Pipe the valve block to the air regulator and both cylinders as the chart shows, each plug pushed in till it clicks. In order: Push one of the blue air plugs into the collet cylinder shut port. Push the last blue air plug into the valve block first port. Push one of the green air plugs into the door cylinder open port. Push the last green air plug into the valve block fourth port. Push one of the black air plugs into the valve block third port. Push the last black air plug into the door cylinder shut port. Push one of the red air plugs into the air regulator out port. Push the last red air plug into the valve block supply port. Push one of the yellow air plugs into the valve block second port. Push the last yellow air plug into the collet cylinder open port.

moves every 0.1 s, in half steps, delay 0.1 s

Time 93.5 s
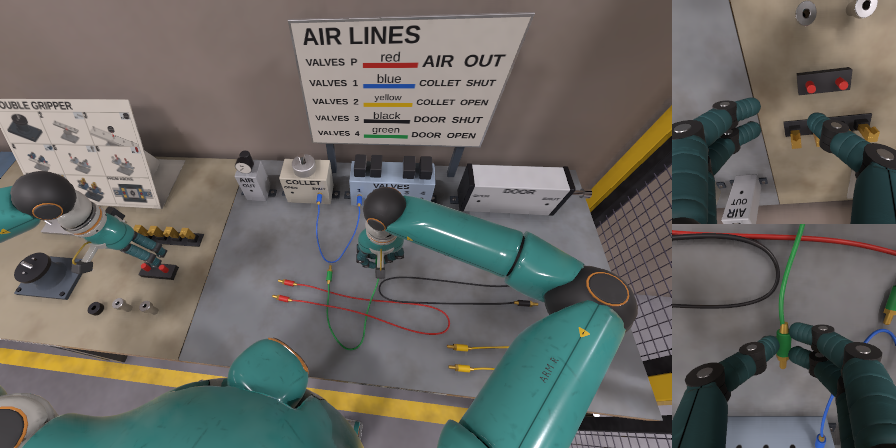C558 R514669330499600508400499505007t500487645i512513647m488511647e574607279 L386644326502600508405500530040t500529645i512472647m488472646e324586278

R567498514
R567496514
R568498513
R567498514500502500500
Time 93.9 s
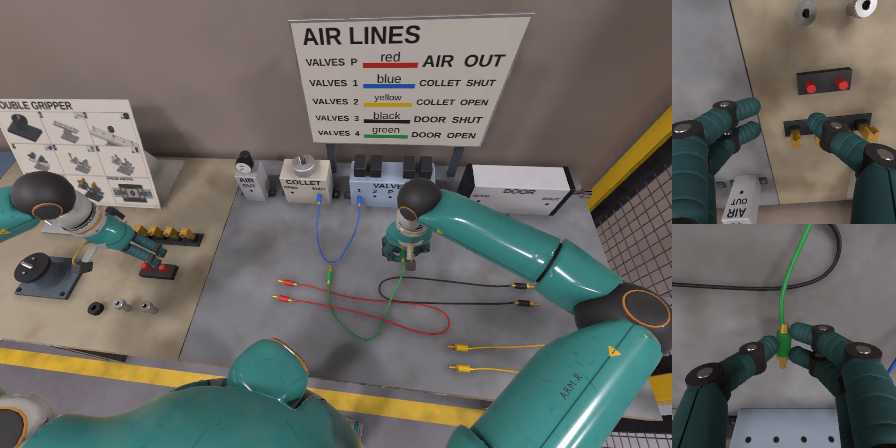C558 R528668333499600508400499505007t500487645i512513647m488511647e579604272 L386644326502600508405500530040t500529645i512472647m488472646e324586278

R568498516
R566498517
R563498517
R562498518
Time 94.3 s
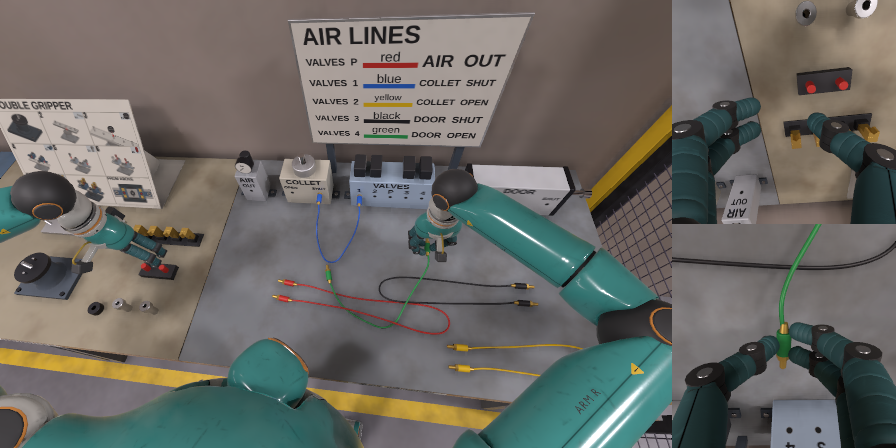C558 R541668336499600507400498506007t500487645i512513647m488511647e582603268 L386644326502600508405500530040t500529645i512472647m488472646e324586278

R563498520
R560500522
R558500526
R556500530499502498500
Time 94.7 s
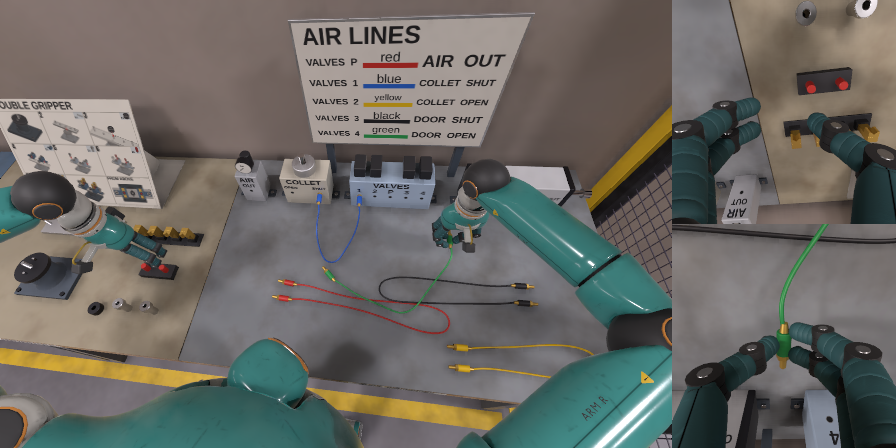C558 R556668340499600507400498506007t500487645i512513647m488511647e583603267 L386644326502600508405500530040t500529645i512472647m488472646e324586278

R553498533
R551498539
R547500542
R541500539
